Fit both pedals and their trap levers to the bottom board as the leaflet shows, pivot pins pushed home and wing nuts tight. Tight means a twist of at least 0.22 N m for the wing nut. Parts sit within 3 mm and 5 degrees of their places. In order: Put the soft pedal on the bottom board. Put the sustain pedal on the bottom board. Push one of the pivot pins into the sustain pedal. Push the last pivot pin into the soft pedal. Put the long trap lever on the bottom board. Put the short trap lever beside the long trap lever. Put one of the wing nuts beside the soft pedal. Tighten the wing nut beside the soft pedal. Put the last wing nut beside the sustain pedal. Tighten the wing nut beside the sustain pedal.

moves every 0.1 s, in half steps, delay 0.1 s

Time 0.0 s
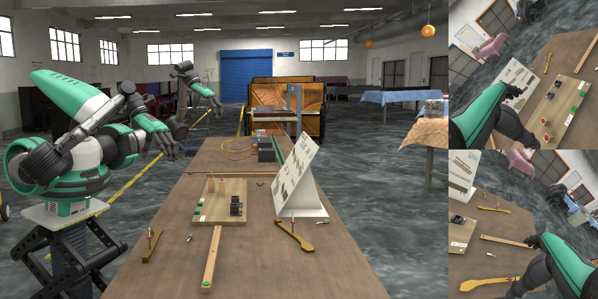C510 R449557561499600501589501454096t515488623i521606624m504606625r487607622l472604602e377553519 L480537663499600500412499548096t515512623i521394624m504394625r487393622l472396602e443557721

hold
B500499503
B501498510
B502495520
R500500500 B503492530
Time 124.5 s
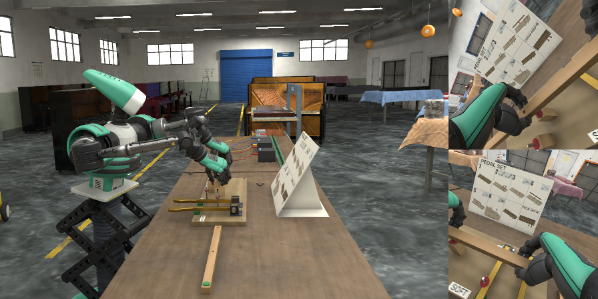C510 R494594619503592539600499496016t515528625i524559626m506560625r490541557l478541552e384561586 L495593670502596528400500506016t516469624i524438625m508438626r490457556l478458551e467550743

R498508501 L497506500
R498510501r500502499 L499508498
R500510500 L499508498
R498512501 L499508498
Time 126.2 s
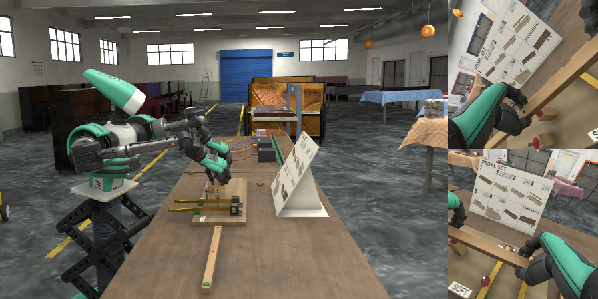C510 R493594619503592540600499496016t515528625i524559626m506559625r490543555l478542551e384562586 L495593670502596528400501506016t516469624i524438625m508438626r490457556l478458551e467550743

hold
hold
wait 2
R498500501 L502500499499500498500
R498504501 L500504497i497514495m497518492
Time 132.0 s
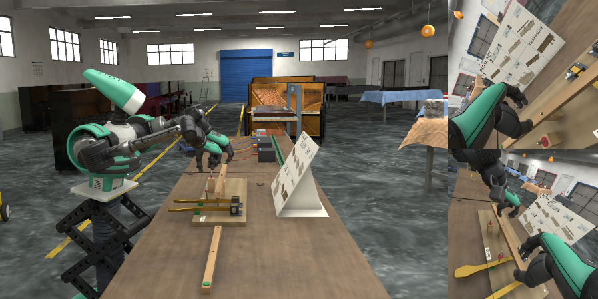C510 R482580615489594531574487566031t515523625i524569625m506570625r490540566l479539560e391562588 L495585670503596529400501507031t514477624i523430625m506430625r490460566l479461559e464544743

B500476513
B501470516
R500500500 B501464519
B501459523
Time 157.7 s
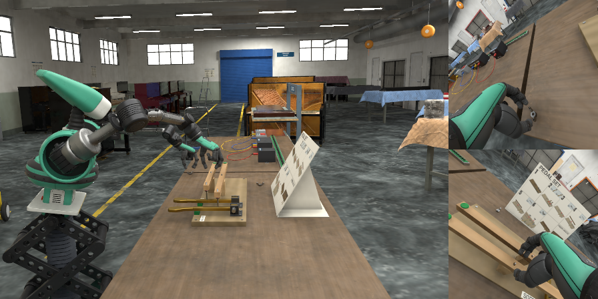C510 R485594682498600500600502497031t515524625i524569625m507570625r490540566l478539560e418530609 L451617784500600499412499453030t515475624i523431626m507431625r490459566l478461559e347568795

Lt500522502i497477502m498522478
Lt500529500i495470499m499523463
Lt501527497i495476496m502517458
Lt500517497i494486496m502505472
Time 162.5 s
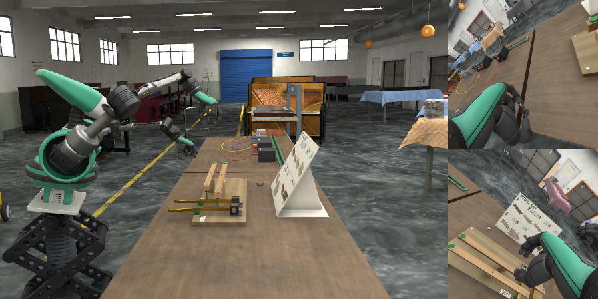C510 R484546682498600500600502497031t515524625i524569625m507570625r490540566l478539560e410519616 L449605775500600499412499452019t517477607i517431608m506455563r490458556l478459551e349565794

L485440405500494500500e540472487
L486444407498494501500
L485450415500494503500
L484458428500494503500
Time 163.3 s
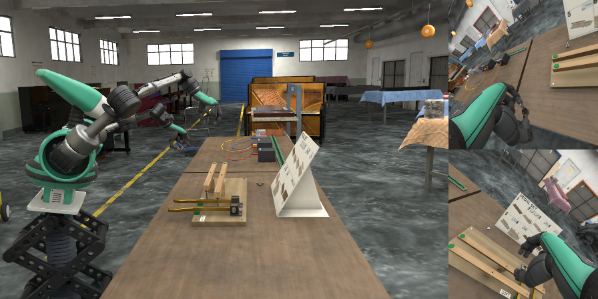C510 R485546682498600500600502497031t515524625i524569625m507570625r490540566l478539560e410518616 L444585744500600499416500445019t517477607i517431608m506455562r490457556l478458551e363557788

hold
L500500500
hold
B501500497
B506498487
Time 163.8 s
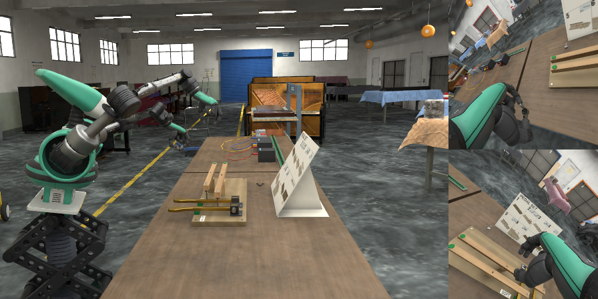C510 R484546682498600500600502497031t515524625i524569625m507570625r490540566l478539560e410518616 L444584743500600499417499445019t517477607i517431608m506455562r490457556l478458551e364556788

B512495472
B518491457
B523489445
B528487435
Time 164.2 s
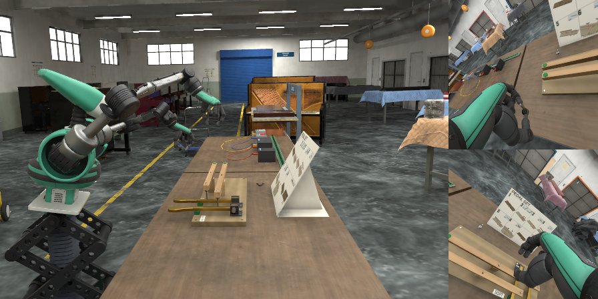C510 R489546670499600500599501490031t515524625i524569625m507570625r490540566l478539560e411518609 L453584734500600499413500451019t517477607i517431608m506455562r490457556l478458551e378556784

B530485428
L500498500500498500500 B531484425
B531484425
B530485427
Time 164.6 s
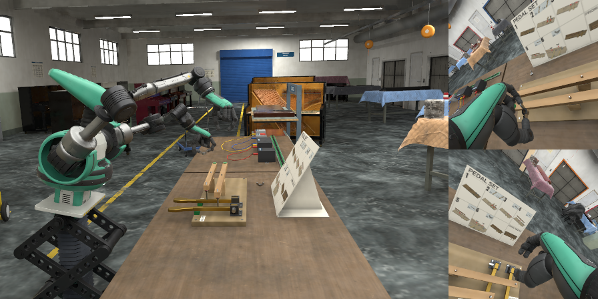C510 R500546639498600500596502473031t515524625i524569625m507570625r490540566l478539560e411518589 L475584707499600499406499467019t517477607i517431608m506455562r490457556l478458551e414556767

B528486434
B524489443
B519491456
B512494470
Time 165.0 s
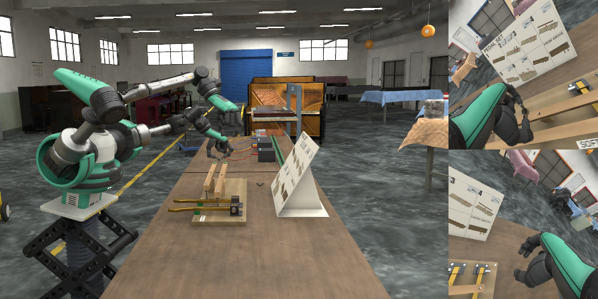C510 R504547597498600501588502452031t515524625i524569625m507570625r490540566l478539560e407518571 L495584669499600500401499488019t517477607i517431608m506455562r490457556l478458551e444556745

B506497485
hold
hold
hold
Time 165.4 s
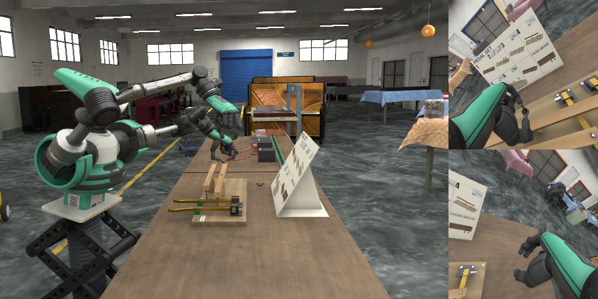C510 R503546586499600501585502447031t515524625i524569625m507570625r490540566l478539560e405518566 L498584659499600500400499493019t517477607i517431608m506455562r490457556l478458551e452556738

hold
hold
hold
hold
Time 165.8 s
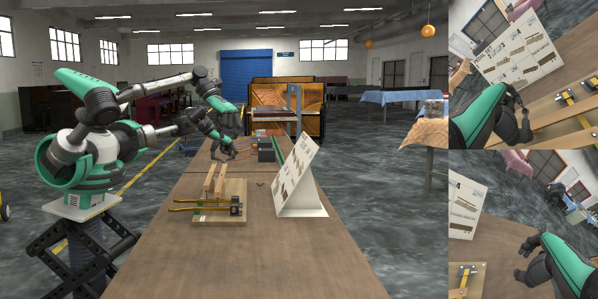C510 R503546586499600501585502447031t515524625i524569625m507570625r490540566l478539560e405518566 L498584659499600499400499493019t517477607i517431608m506455562r490457556l478458551e452556738

L489504488
L477508470500498500500
L464512452500496500500
L453510440500494500500
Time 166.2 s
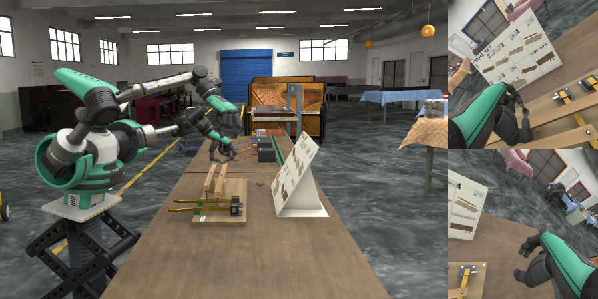C510 R503546587499600501585502447031t515524625i524569625m507570625r490540566l478539560e405518566 L496585657499600499400499493019t517477607i517431608m506455562r490457556l478458551e453556736

L448514432500494500500
L445518428500494500500e527484430
L453526436500494500500e519476440
L465528449500496500500e513480452
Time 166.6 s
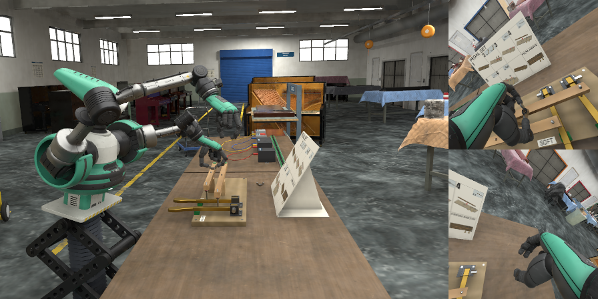C510 R503546586499600501585502447031t515524625i524569625m507570625r490540566l478539560e405518566 L487588645500600499401499489019t517477607i517431608m506455562r490457556l478458551e459555724

L477530470500498500500e508494470
L486528488500498500500
L496518498
L498506501
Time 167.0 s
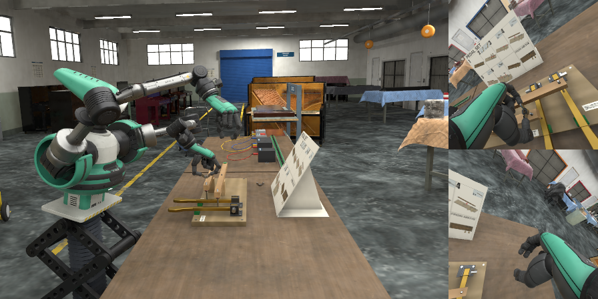C510 R503546586499600501585502447031t515524625i524569625m507570625r490540566l478539560e405518566 L480594636500600500401500486019t517477607i517431608m506455562r490457556l478458551e461553717

hold
hold
L500500500
L502504499
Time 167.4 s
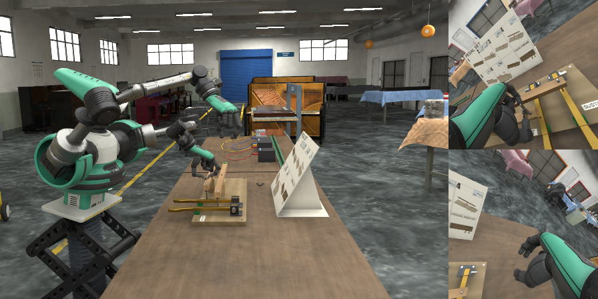C510 R503546586499600501585502447031t515524625i524569625m507570625r490540566l478539560e405518566 L480595636500600500401500486019t517477607i517431608m506455562r490457556l478458551e461553717

L502508499
L502508499
L502508499
hold
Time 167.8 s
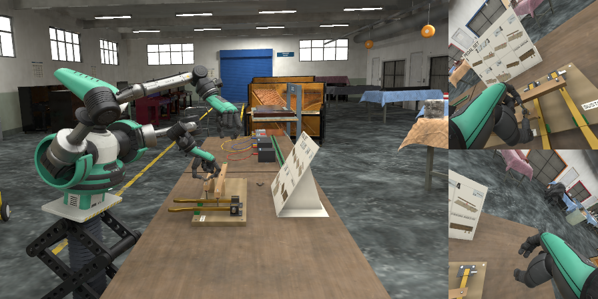C510 R503546586499600501585502447031t515524625i524569625m507570625r490540566l478539560e405518566 L481597636500600500401500486019t517477607i517431608m506455562r490457556l478458551e461554717

L500504497
L502502499
L501502502
L500500503
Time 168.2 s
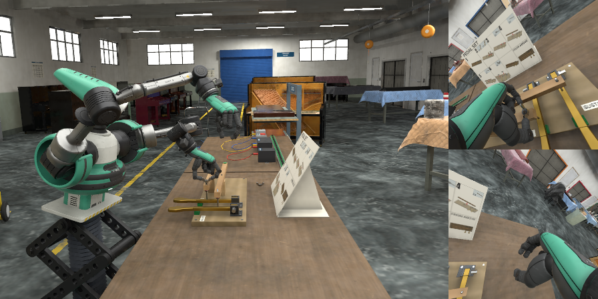C510 R503546586499600501585502447031t515524625i524569625m507570625r490540566l478539560e405518566 L481598635500600500401500486019t517477607i517431608m506455562r490457556l478458551e461555716

L496500501
hold
L498498497
L500500497
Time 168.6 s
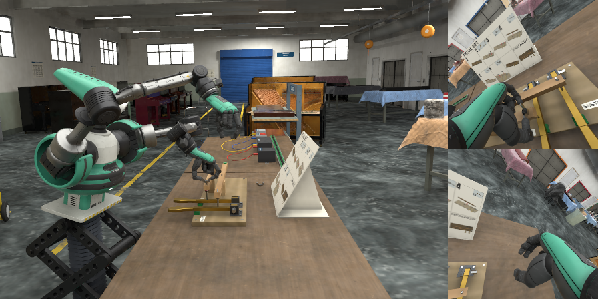C510 R503546586499600501585502447031t515524625i524569625m507570625r490540566l478539560e405518566 L481598635500600500401500486019t517477607i517431608m506455562r490457556l478458551e461555717

L500502500
L500504503
L500508503
L500500500
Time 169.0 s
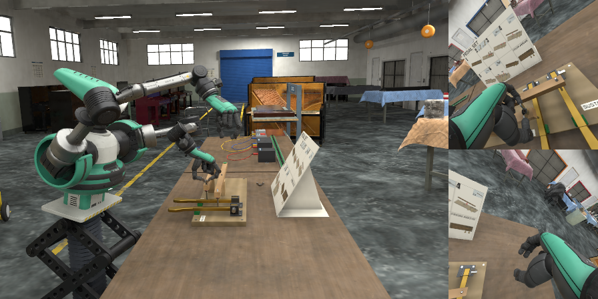C510 R503546586499600501585502447031t515524625i524569625m507570625r490540566l478539560e405518566 L481598635500600499401500486019t517477606i517431608m506455562r490457556l478458551e461555717

L500498500
hold
hold
hold
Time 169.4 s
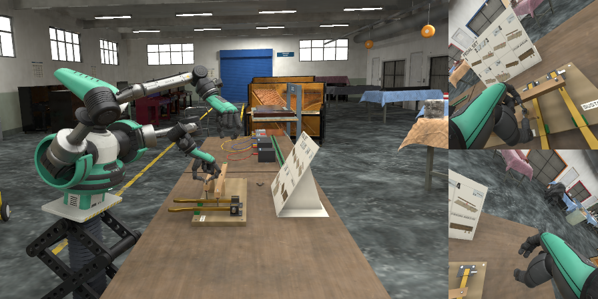C510 R503546586499600501585502447031t515524625i524569625m507570625r490540566l478539560e405518566 L481598635500600500401500486019t517477606i517431608m506455562r490457556l478458551e461555716

hold
L500502500
L502502499t499493498
hold
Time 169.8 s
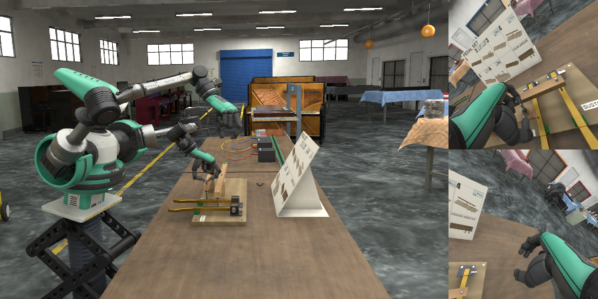C510 R503546586499600501585502447031t515524625i524569625m507570625r490540566l478539560e405518566 L481598635500600499401500486019t517477606i517431608m506455562r490457556l478458551e461555716

L501502502
hold
L498502501
hold
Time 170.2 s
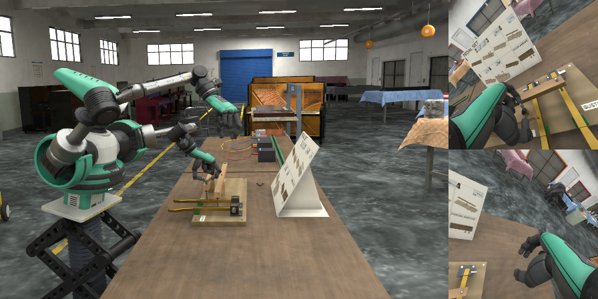C510 R503546586499600501585502447031t515524625i524569625m507570625r490540566l478539560e405518566 L481598635500600499401500486019t516477607i517431608m506455562r490457556l478458551e461555717

L496502501
L497502500
L499502498
L500502497
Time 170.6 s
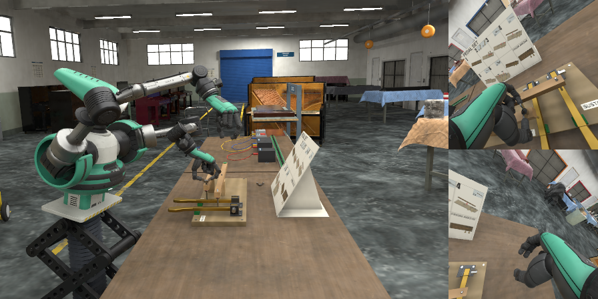C510 R503546586499600501585502447031t515524625i524569625m507570625r490540566l478539560e405518566 L480598635500600500401500486019t515477607i517431608m506455562r490457556l478458551e461555716

L500500497
hold
L502498499
L501500502
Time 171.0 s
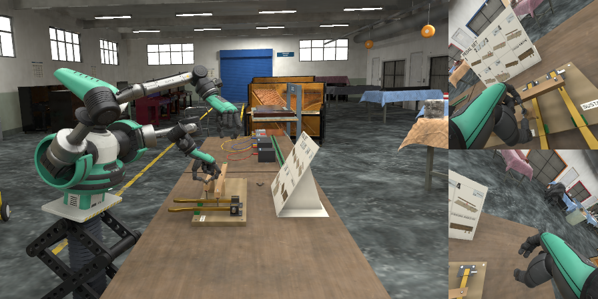C510 R503546587499600501585502447031t515524625i524569625m507570625r490540566l478539560e405518566 L481599635500600500401500486019t515477607i517431608m506455562r490457556l478458551e461555716

hold
L498500501
hold
hold
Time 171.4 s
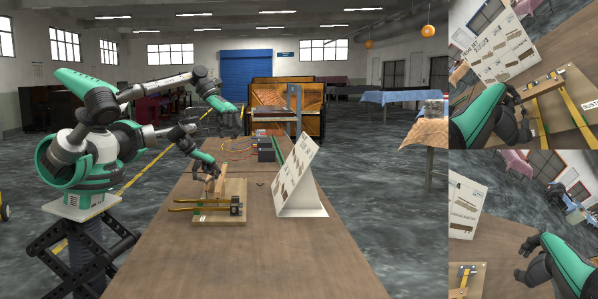C510 R503546586499600501585502447031t515524625i524569625m507570625r490540566l478539560e405518566 L481599635500600499401500486019t515477607i517431608m506455562r490457556l478458551e461555716

hold
L500500500499518498500
L500500500500540500500t502493498i502510496
L498500501500562500500t502492497i502510496
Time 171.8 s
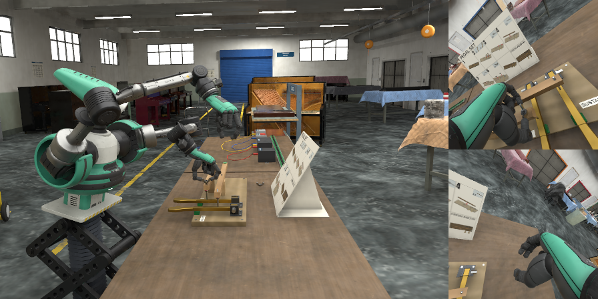C510 R503546586499600501585502447031t515524625i524569625m507570625r490540566l478539560e405518566 L481599635500600499400500494018t515477607i517433608m506455562r489457555l478458551e461555718

L498500501500576500500e475512569
L500500500500584500500
L500498500500586500500
L500498500497586500500
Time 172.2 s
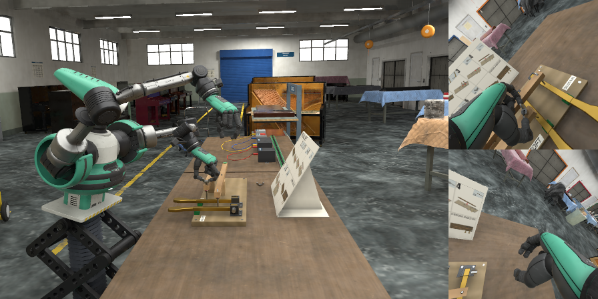C510 R503546587499600501585502448031t515524625i524569625m507570625r490540566l478539560e405518566 L481599635500600501412499547018t516477607i517431608m506455562r489457555l478458551e456558730

L499498498497586500500e475512542
L499498498498584501500
L500498500498580501500
L500500500500568500500
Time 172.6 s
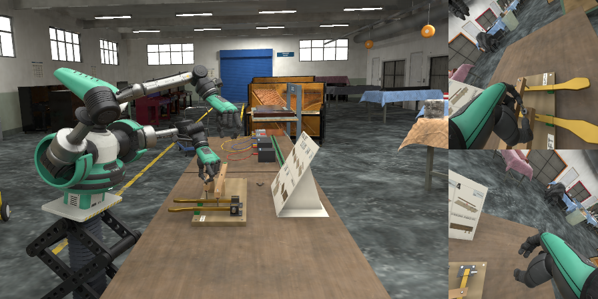C510 R503546587499600501585502447031t515524625i524569625m507570625r490540566l478539560e405518566 L481599635500600500448500586018t516477607i517431608m506455562r489457555l478458551e452561738

L500500500499554498500
L499500498500532500500
L499498498498512501500
hold
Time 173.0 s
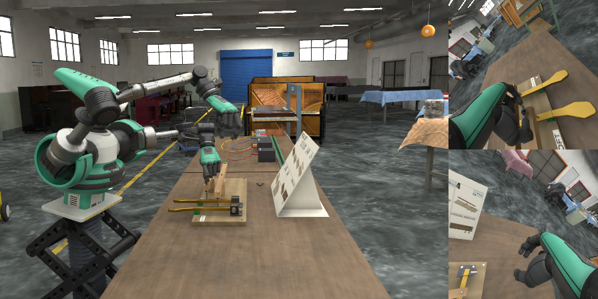C510 R503546586499600501585502447031t515524625i524569625m507570625r490540566l478539560e405518566 L481599635500600500485500599019t517477607i517431608m506455562r489457555l478458551e453564738

L498500501500500500500
Lt500494498i501509497
L498496501t500498499i500503499
L498492501t500501500i500499500
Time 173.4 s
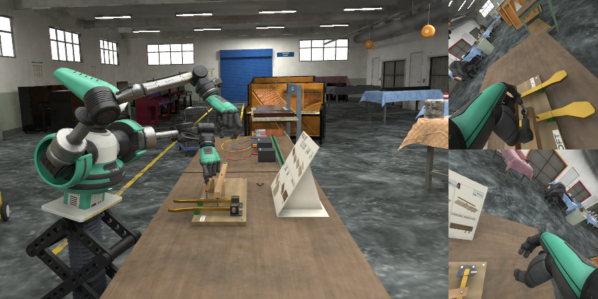C510 R503546586499600501585502447031t515524625i524569625m507570625r490540566l478539560e405518566 L481599635500600500486500599019t516477607i517431608m506455562r489457555l478458551e453564738

L498488501500496500500t500502500
L498488501500484500500i500499500
L498490504503460500500t500503500i500498500
L496492508503436500500t498505500i499494499m500500502r500501501l500501501
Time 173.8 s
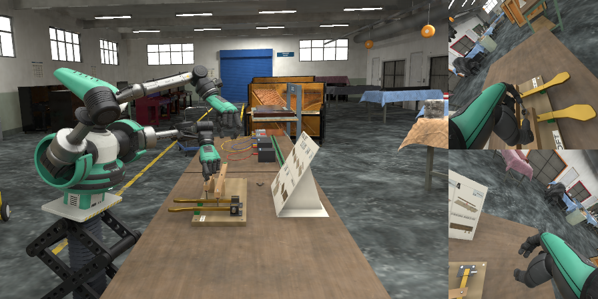C510 R503546586499600501585502447031t515524625i524569625m507570625r490540566l478539560e405518566 L481597635500600500478500597022t517479607i517429609m506455562r489457555l478458551e452563738

L486496512503416500500t498511506i498489504m500501506r501503503l500500503e495476506
L479498515502404499500t498513513i498485513m500502507r500502506l500501504e501472494
L472498512502400499500t500514515i499487516m500501507r500501504l501503504e514474475
L470496502499410498500t502511511i500489511m500500506r500499505l501502504e524472454
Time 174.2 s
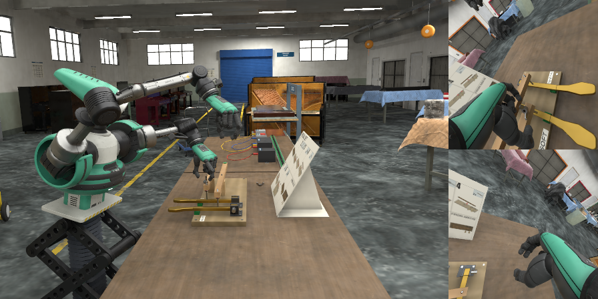C510 R503546587499600501585502447031t515524625i524569625m507570625r490540566l478539560e405519566 L478596638499600501426498567041t515491616i515414618m506457569r490459560l478459555e451559739

L470498489500444500500t501506505r500501505l501501504
L473498479502478499500t502503502
L471502483t500501500m500500501r500501503
L468502493t500501500m500500501l500500501
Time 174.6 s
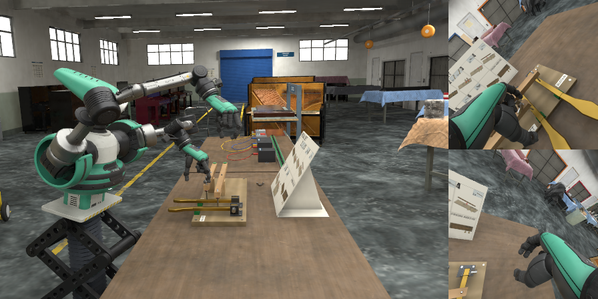C510 R503546586499600501585502447031t515524625i524569625m507570625r490540566l478539560e405518566 L472596635499600500407499538053t516500625i515406625m506457573r490460565l479461559e456555731

L469500507t498500500
L472500519t499500500
L483500529
L495500531
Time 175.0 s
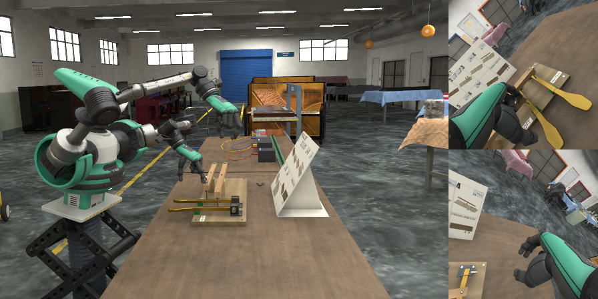C510 R503546586499600501585502447031t515524625i524569625m507570625r490540566l478539560e405518566 L466596638499600500407499538054t515500624i515406625m506457574r490460566l479461560e456555731

L507500531
L517500527
L527500518
L532500507
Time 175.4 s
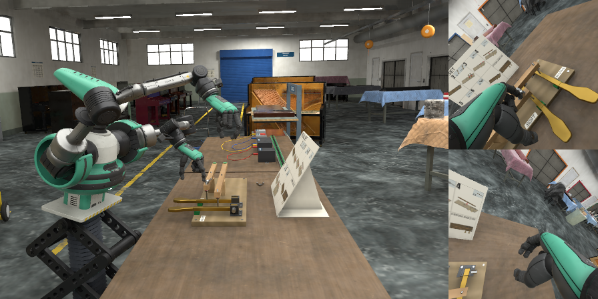C510 R503546587499600501585502447031t515524625i524569625m507570625r490540566l478539560e405518566 L468596644499600500408499538054t515500624i515406625m506457574r490460566l479461560e452556737

L531500493
L526500482
L518500473e515492473
L507500468e516486467
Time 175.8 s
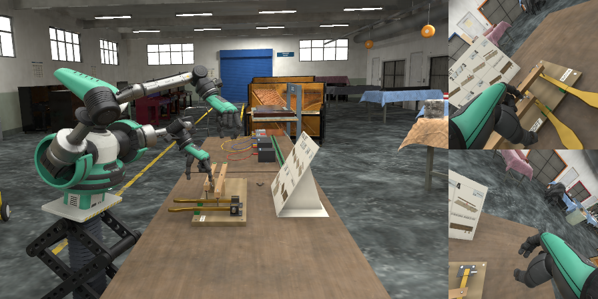C510 R503546587499600501585502447031t515524625i524569625m507570625r490540566l478539560e405518566 L474596642499600501408499538054t515500624i515406625m506457574r490460566l479461560e453557737

L494500467
L483500473
L475498481
L470498492
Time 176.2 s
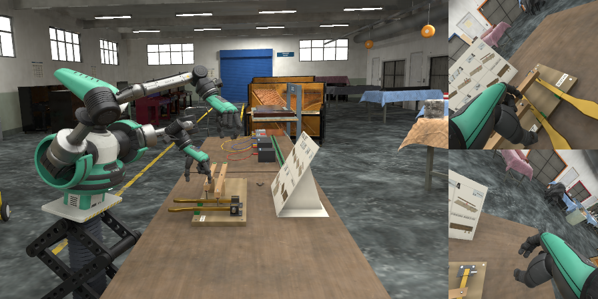C510 R503546586499600501585502447031t515524625i524569625m507570625r490540566l478539560e405518566 L472597635499600501408499538054t515500624i515406625m506457574r490460566l479461560e456555730

L469498505
L469498515
L478498525
L488500532
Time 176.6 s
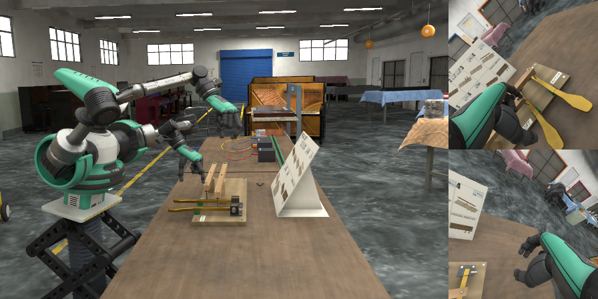C510 R503546586499600501585502447031t515524625i524569625m507570625r490540566l478539560e405518566 L466596637499600500408499538054t515500624i515406625m506457574r490460566l479461560e456555730

L503500532
L513500530
L525500522
L531500513
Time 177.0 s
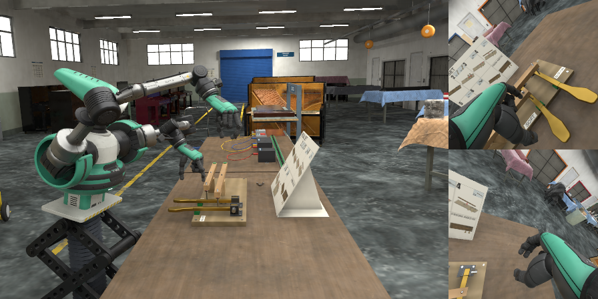C510 R503546587499600501585502447031t515524625i524569625m507570625r490540566l478539560e405518566 L467596643499600500408499538054t515500624i515406625m506457574r490460566l479461560e452556737

L533500499
L530500487
L520500476
L511500470
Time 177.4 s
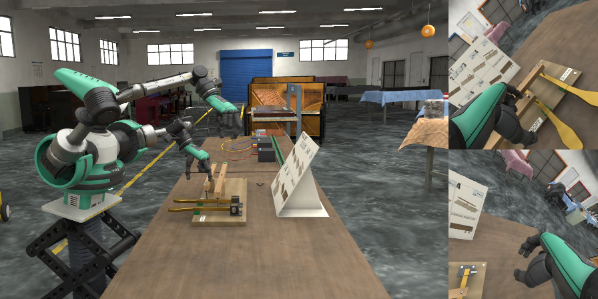C510 R503546587499600501585502447031t515524625i524569625m507570625r490540566l478539560e405518566 L474596642499600501408499538054t515500624i515406625m506457574r490460566l479461560e452557737

L500500468e515488470
L489500471
L477498477
L468500486
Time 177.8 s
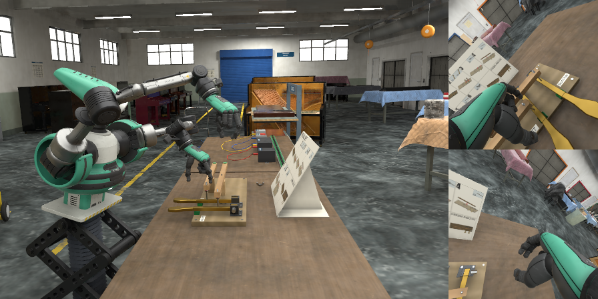C510 R503546586499600501585502447031t515524625i524569625m507570625r490540566l478539560e405518566 L474597637499600501408499538054t515500624i515406625m506457574r490460566l479461560e455555731

L467498498
L471498511
L474500523
L482500530
